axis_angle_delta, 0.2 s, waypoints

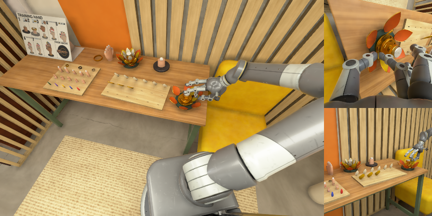R 514 -169 82, 22 50 -84, 38 75 55, 0, tips 0 -12 175, 30 95 176, 0 9 178, -30 94 176. Base. Head -10 56. Camera 10 144 772, 55 -10 -83, -17 -98 0

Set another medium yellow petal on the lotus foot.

position: 0.0 0.1 0.0; gripper: 0.1; thumb: 0.0 -0.3 0.0; index: 0.0 0.0 0.0; middle: 0.0 0.3 0.0; ring: 0.0 0.1 0.0
base: 0.0 0.0 0.0
head: -0.1 0.0
